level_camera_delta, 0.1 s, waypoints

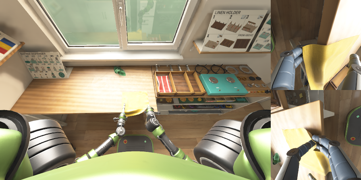R 116 816 284, 0 90 43, -1 43 -90, 0, tips 0 -7 145, 12 -1 146, -12 0 146. L -100 893 277, 10 80 60, -6 -59 80, 101, tips 0 97 133, 12 -21 147, -12 -21 147. Base. Head 0 58. Camera 1651, 0 85 53, 100 0 0

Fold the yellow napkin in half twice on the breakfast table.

R500500500501500500501t500528482i500478486m500477486 L498482494498500505501t500500500i500500500m500500500 B500500500 E501500
